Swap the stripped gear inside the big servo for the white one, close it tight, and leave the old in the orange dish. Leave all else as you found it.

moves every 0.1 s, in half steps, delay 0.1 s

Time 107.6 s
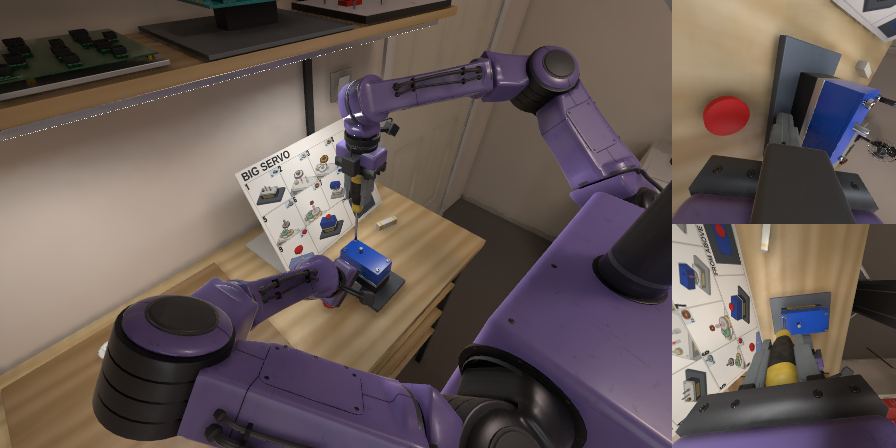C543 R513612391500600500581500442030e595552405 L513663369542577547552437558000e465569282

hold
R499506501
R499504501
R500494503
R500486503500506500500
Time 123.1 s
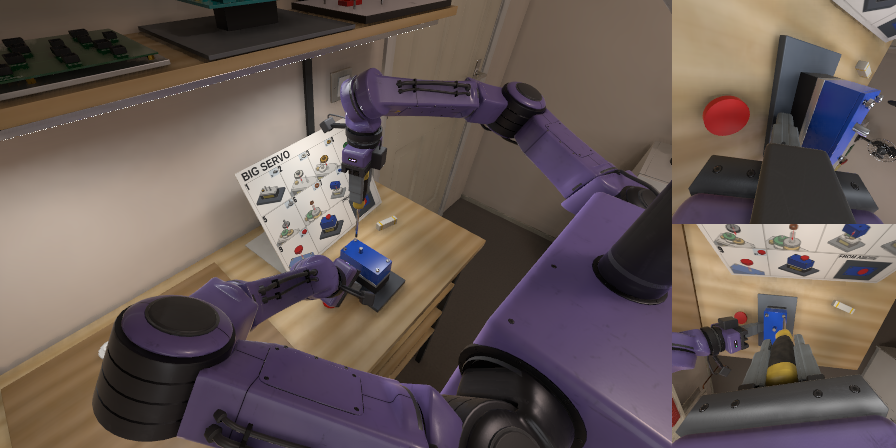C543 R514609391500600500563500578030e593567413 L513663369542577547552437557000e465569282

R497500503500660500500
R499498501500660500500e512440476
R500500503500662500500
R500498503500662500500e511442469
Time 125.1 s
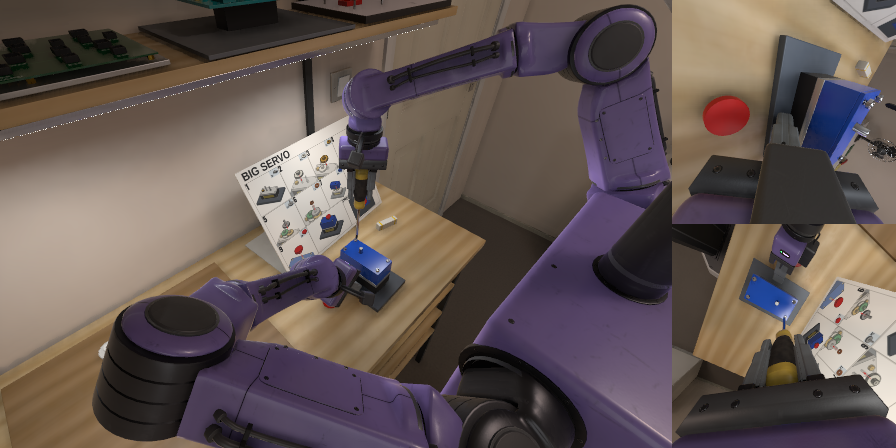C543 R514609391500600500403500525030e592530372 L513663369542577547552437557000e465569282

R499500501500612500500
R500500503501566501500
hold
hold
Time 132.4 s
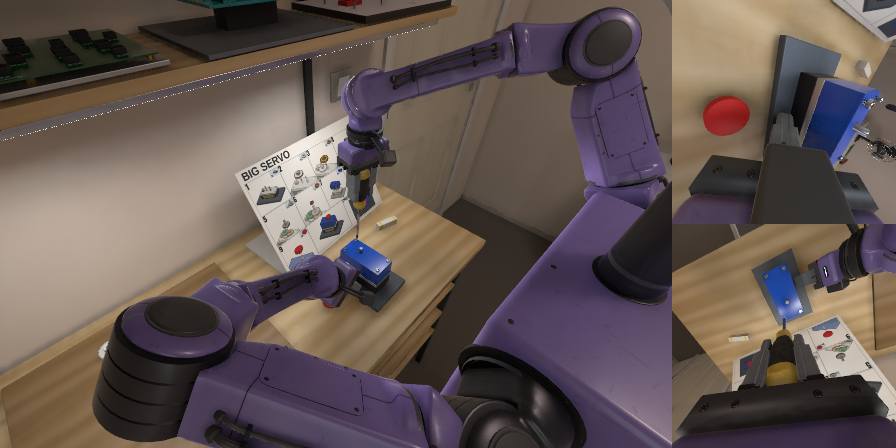C543 R514609391500600500408500462030e594532380 L513663369542577547552437557000e465569282

R499500501500662500500
R500500503501662499500
R500500503500652500500e485490447
R499500504500612500500e491496472
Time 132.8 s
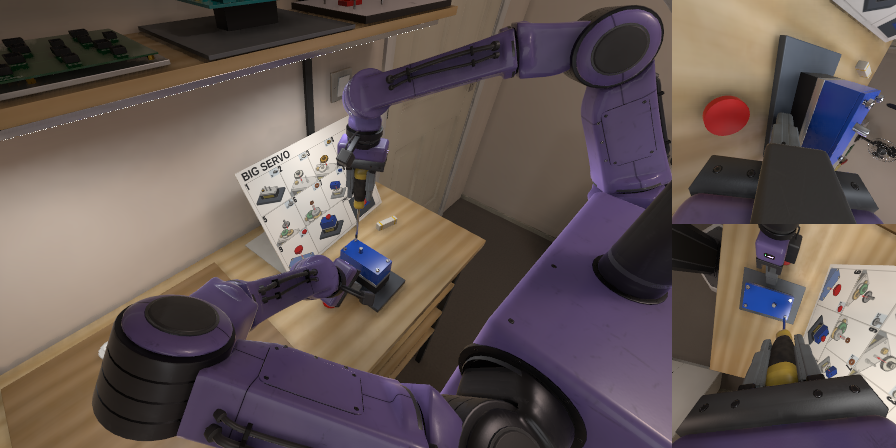C543 R514609391500600500411500545030e591530369 L513663369542577547552437557000e465569282

R497500503500566500500
R499500501
hold
hold
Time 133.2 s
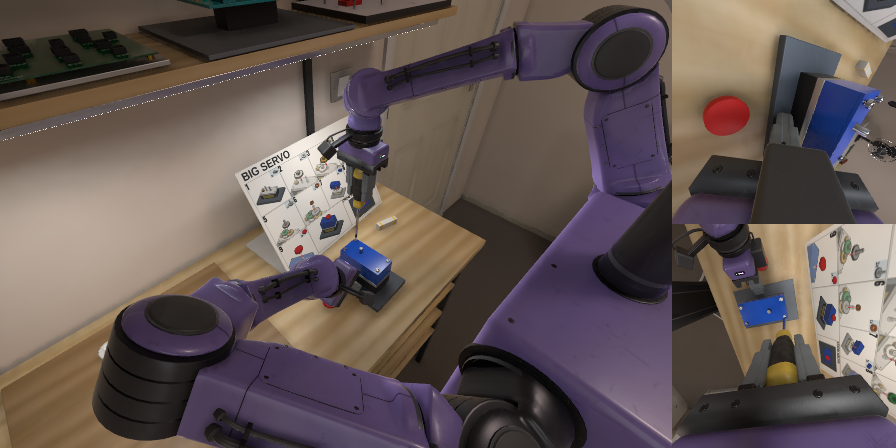C543 R514609391500600500427500568030e590529368 L513663369542577547552437557000e465569282

hold
R500512503
R500520503500492500500
R500522503500452500500
R497514503500406500500e511510549
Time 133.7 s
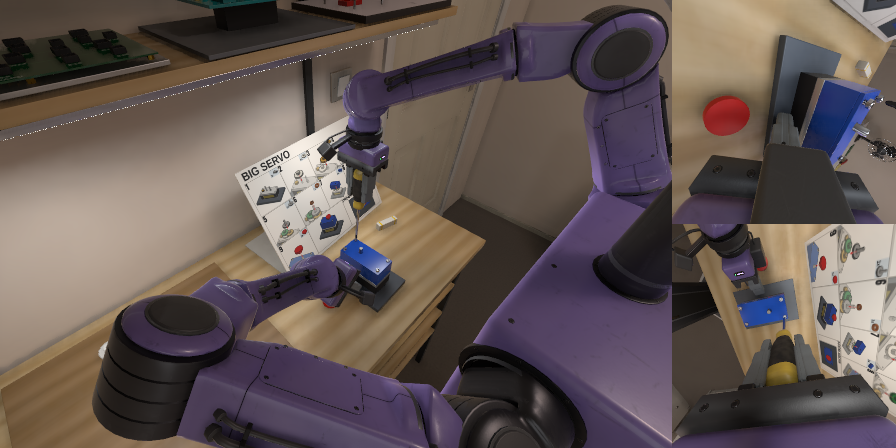C543 R514611391500600500426500567030e590530369 L513663369542577547552437557000e465569282

R497508503500368500500e517516569
R497506503499350499500e519522579
R497506503497342500500
R497506503497338500500
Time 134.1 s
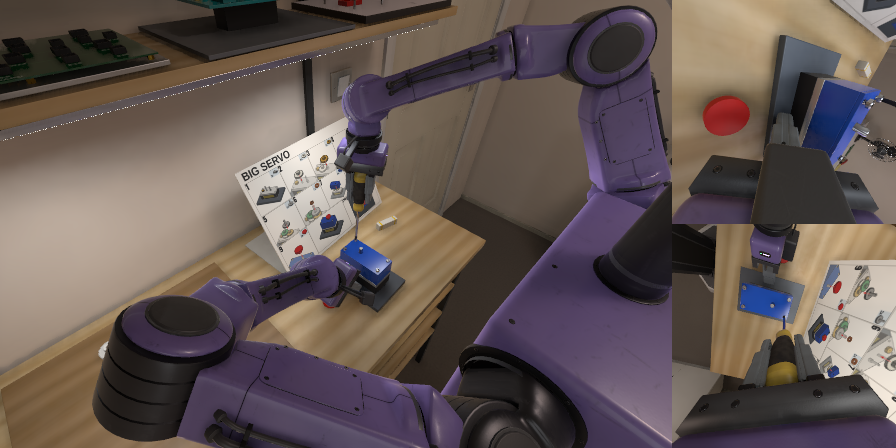C543 R513611391500600501400500508030e593532379 L513663369542577547552437557000e465569282

R497506503497338500500e516536579
R497506503499338499500
R497506503497338497500e510548576
R499506501497338497500
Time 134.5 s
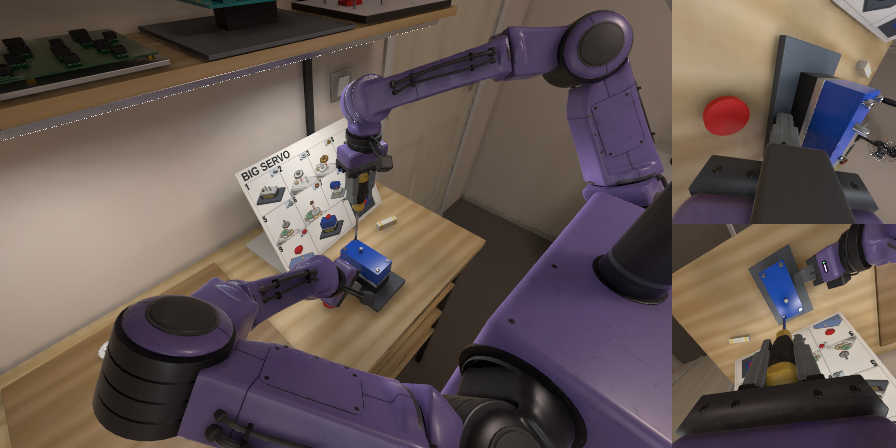C543 R513611391500600501429501430030e595537389 L513663369542577547552437557000e465569282

R499506501497338497500
R499506501497338497500e504556565
R500506500499338499500
R500506500499338499500
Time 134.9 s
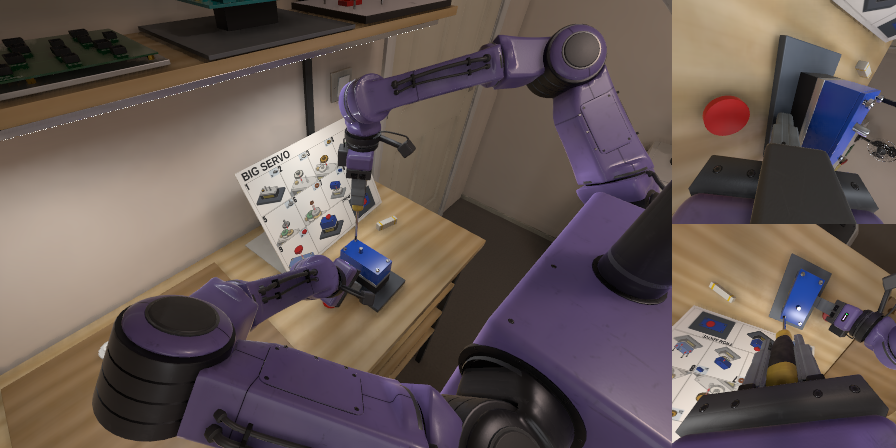C543 R513611391500600501506501400030e595545399 L513663369542577547552437557000e465569282

R500506500499338499500e500562552
R501506501497338497500
R501506501497338497500
R501506501499338499500e494564538
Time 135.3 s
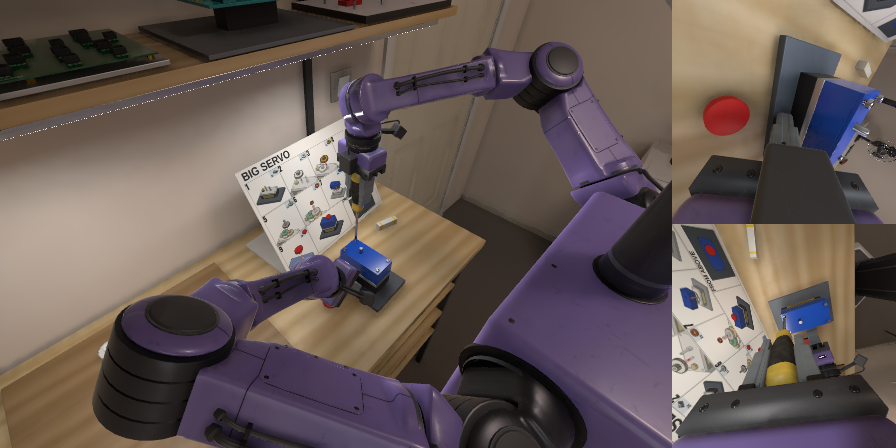C543 R513611391500600501580501440030e595553406 L513663369542577547552437557000e465569282

R501506501499338499500
R501506501499338499500e491570533
R500506503499338499500
R502506504499338499500e489570526
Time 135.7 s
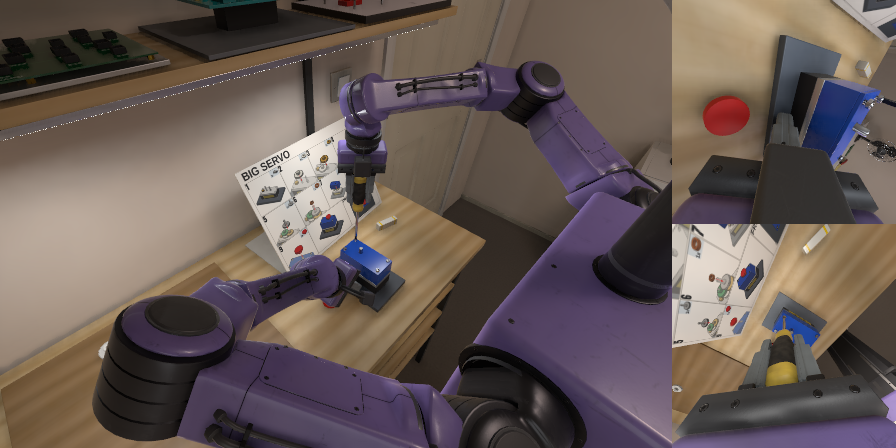C543 R513611390500600501598500521030e594563411 L513663369542577547552437557000e465569282

R502506504499338499500
R502506504499338499500e488570519
R500506503500338500500
R500506503500338500500
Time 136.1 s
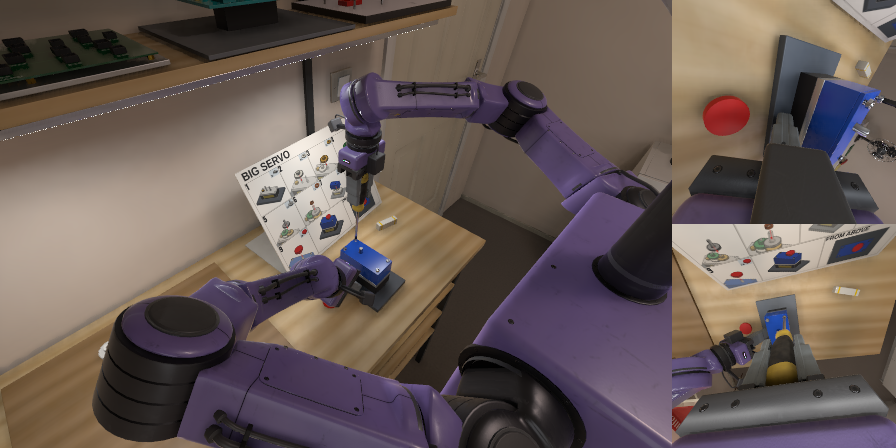C543 R513611391500600500548500588030e592572414 L513663369542577547552437557000e465569282

R500506503500338500500e482568507
R500506503499338499500
R499506504499338499500e480570500
R499506504499346499500
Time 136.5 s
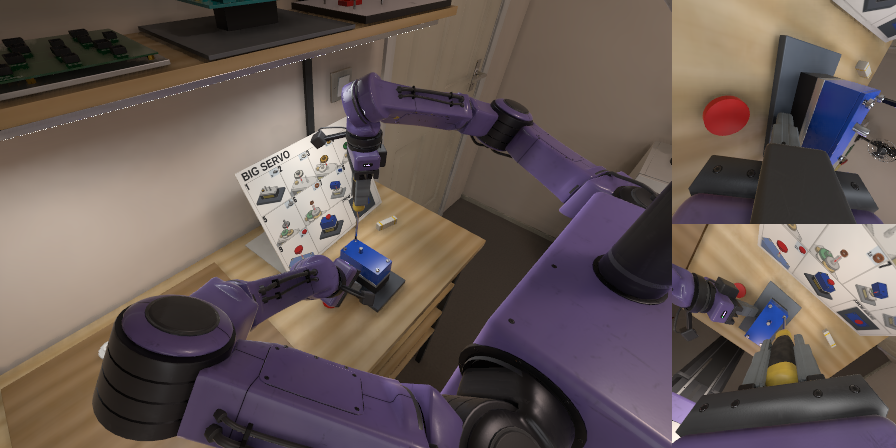C543 R514611391500600501466499594030e590582415 L513663369542577547552437557000e465569282

R499506504497386500500
R497506503497432500500
hold
R499506501500488500500
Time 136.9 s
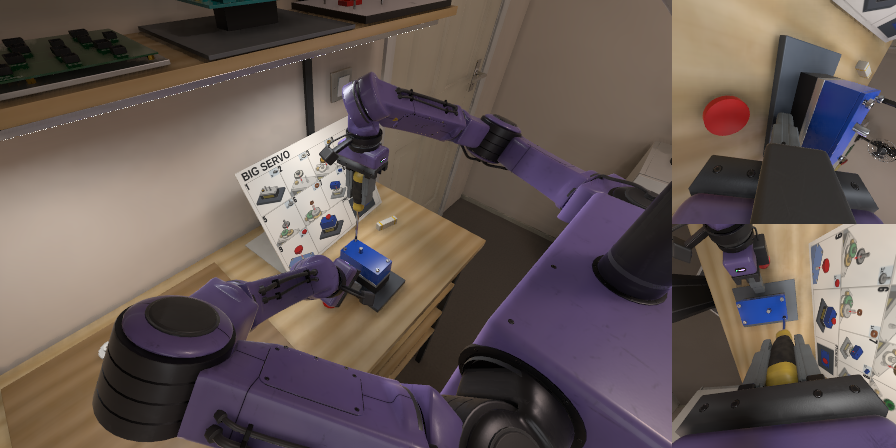C543 R514611391500600500419500559030e588587414 L513663369542577547552437557000e465569282

hold
hold
R500502503500510500500
R500498503500520500500
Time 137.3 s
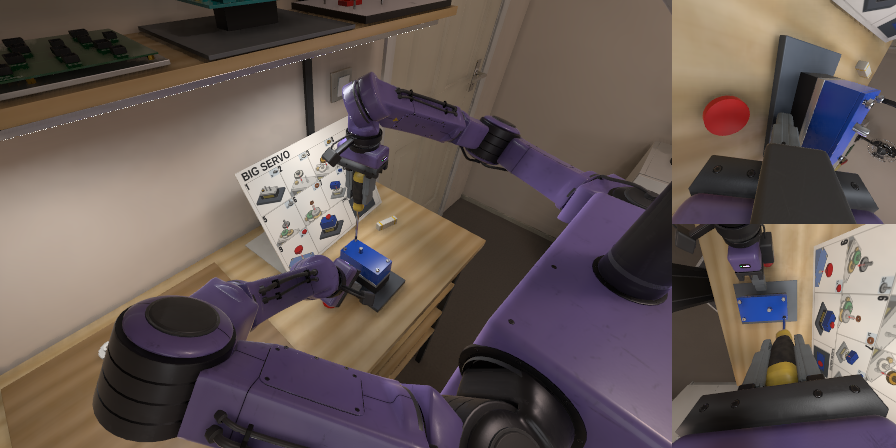C543 R514611391500600501418500557030e588587414 L513663369542577547552437557000e465569282

R500490503500522500500
R500482503500522500500
R499480501500552500500e504468498
R500488500500592500500e513462501
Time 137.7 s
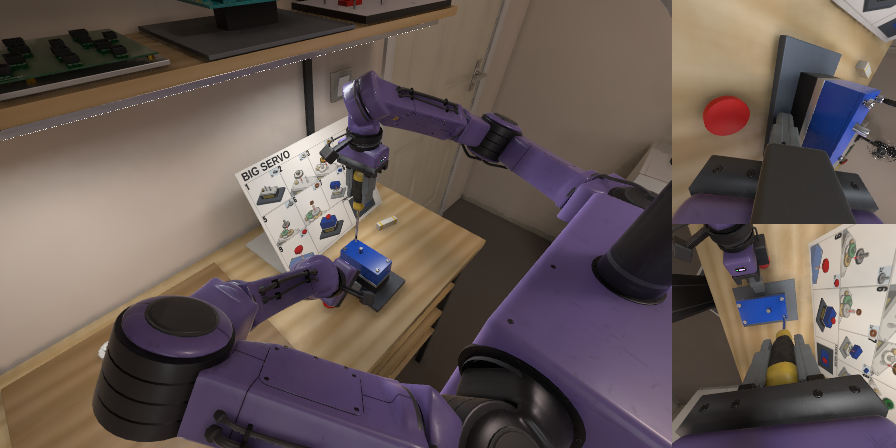C543 R514610391500600501425500566030e589584414 L513663369542577547552437557000e465569282

R503494497500628500500e518450501
R507498496499646501500
R508498494499652501500
R511500494499652501500e527440498
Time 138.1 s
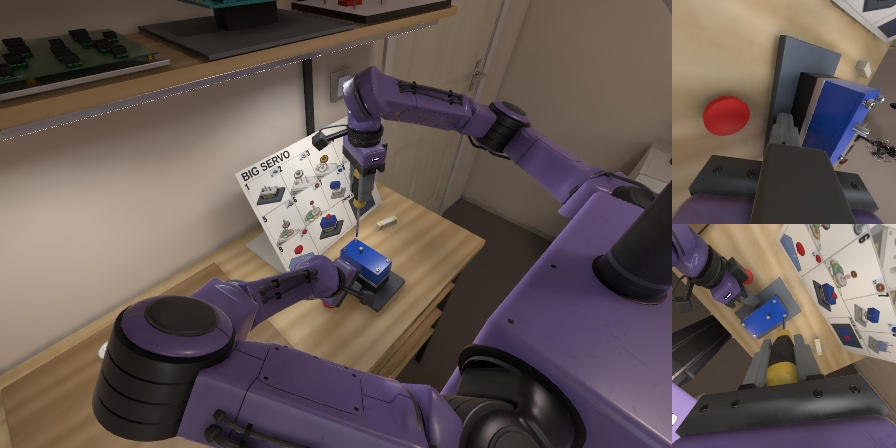C543 R514608390500600500479500598030e592575414 L513663369542577547552436557000e465569282

R513500490500654500500e525438494
R514500488500654500500e525440491
R517500485500654500500e527434487
R518500484500654500500e528434482
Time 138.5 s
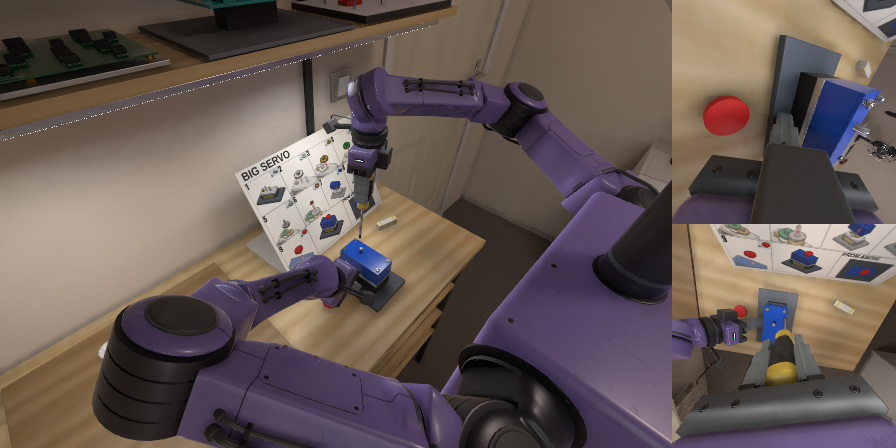C543 R516608389500600500557500582030e596566413 L513663369542577547552437557000e465569282

R521500484500654500500e529432478
R521500484500654500500e529432475
R521500484500654500500e528432471
R522500483500654500500e526432467
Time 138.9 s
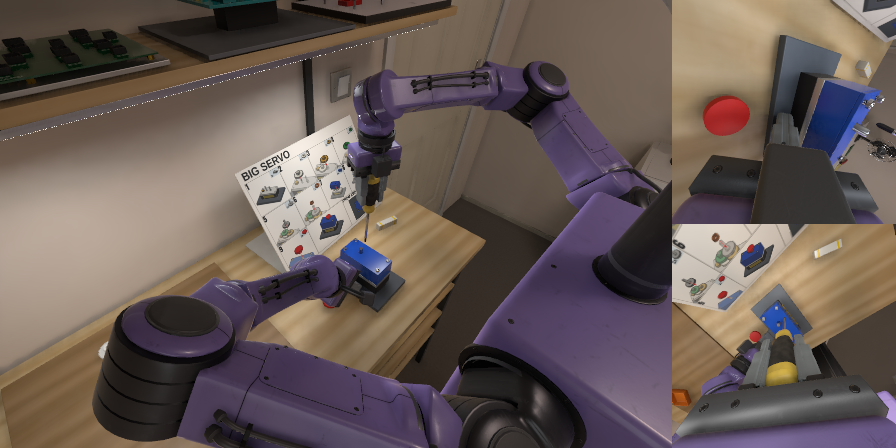C543 R520609386500600500599500514030e600556410 L513663369542577547552437557000e465569282

R524500481500654500500e526432461
R524498481499654499500e527432457
R524498481499654499500e526432450
R524498481500656500500e524432446
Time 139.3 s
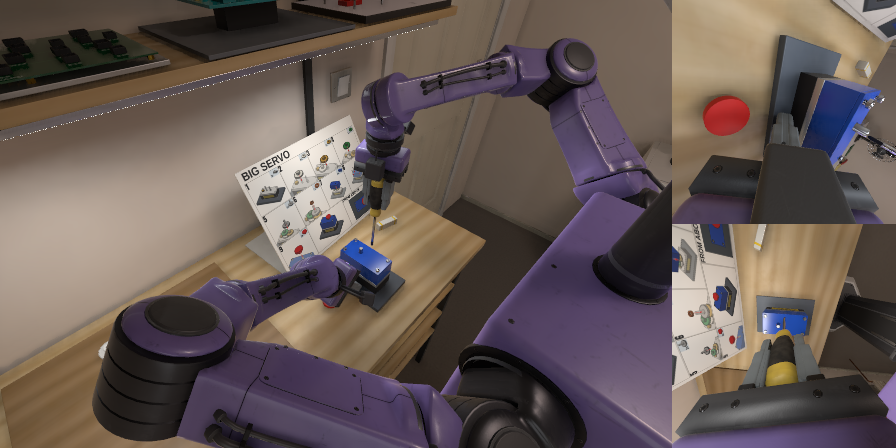C543 R523608383500600500578500437030e604545404 L513663369542577547552437557000e465569282

R524500481500656500500e523434439
R522500483500656500500e521436434
R521500484500654500500e520438427
R521500484500654500500e517440422
